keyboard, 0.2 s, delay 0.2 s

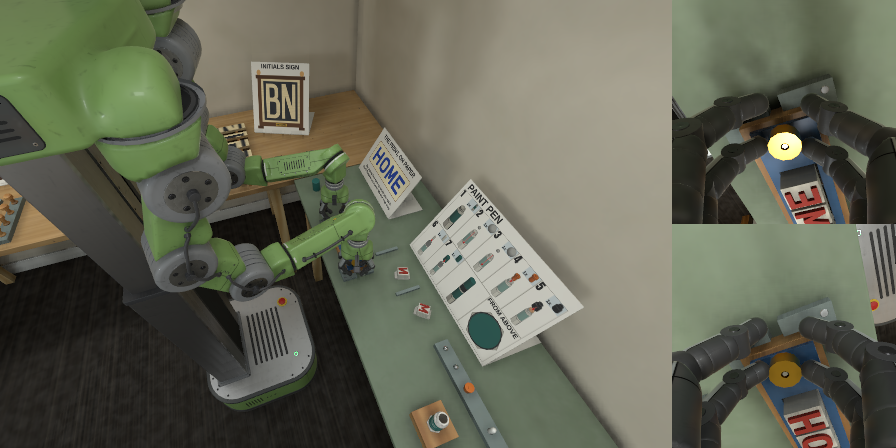R 50 881 531, 0 100 1, -100 0 2, 22, tips 19 -19 147, 18 19 147, -18 20 147, -18 -19 147. L -14 881 752, 1 100 0, 100 -1 -2, 22, tips 19 19 147, 18 -19 146, -18 -19 146, -18 21 146. Base. Camera 920, -1 78 63, 100 1 0

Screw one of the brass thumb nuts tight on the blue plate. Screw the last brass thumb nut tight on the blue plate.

R> z9 L> z9
